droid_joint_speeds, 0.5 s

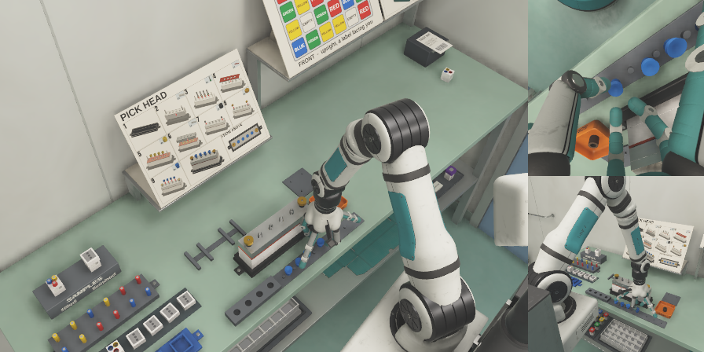R joints 25 35 124 0 22 -17, 440 -176 52, 0 0 -100, 99 -14 0, 33, tips 0 -24 147, 112 -37 130, 14 20 146, -14 19 147, -113 -36 129. Torso joints 791. Camera -5 597 1409, 41 -48 -78, -76 -65 0

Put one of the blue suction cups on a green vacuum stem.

[0.00, 0.06, -0.01, 0.00, -0.04, 0.00, 0.80, 0.000, 0.000, 0.000, 0.000, 0.000, 0.000, 0.000, 0.000, 0.000, 0.000, 0.000, 0.000, 0.000, 0.000, 0.000, 0.000]
